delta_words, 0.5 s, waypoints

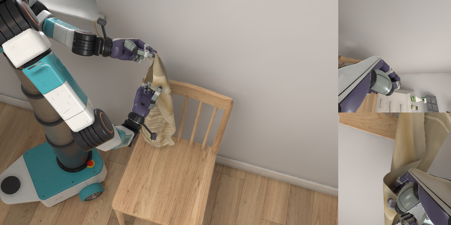R 3 1107 718, 49 -83 26, 11 35 93, 22, tips 15 29 122, 24 66 123, 6 66 123, -9 31 78, -18 32 70. L -25 952 739, 86 -8 -50, -45 -56 -70, 0, tips 17 -40 123, 23 -52 120, 8 -49 124, -8 -28 64, -17 -31 56. Camera 2142, 3 88 48, 100 -3 0

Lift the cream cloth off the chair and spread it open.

R right 0 close 15t500507500i500493499m500490500r500500500l500500500 L right 0t501478490i498508497m497511494r500500499l500500501
